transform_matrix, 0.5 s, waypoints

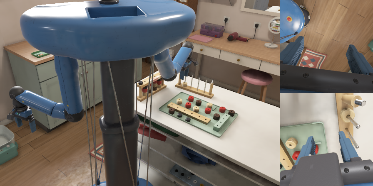R 468 -586 937, 1 0 -100, 63 -78 0, 54. L 220 472 864, 0 0 -100, 64 77 0, 94. Base. Camera -1007 152 1768, 82 -23 -52, -26 -97 2
right matrix: 0.776 0.631 0.006 0.468 0.631 -0.776 0.001 -0.586 0.005 0.004 -1.000 0.937; gripper: 0.054
left matrix: -0.765 0.644 0.002 0.220 0.644 0.765 -0.002 0.472 -0.002 0.000 -1.000 0.864; gripper: 0.094
base: 0.000 0.000 0.000

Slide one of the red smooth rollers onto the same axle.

right matrix: 0.829 0.560 0.000 0.338 0.560 -0.829 0.006 -0.597 0.004 -0.005 -1.000 0.853
left matrix: -0.765 0.644 0.002 0.219 0.644 0.765 -0.002 0.472 -0.003 0.000 -1.000 0.864
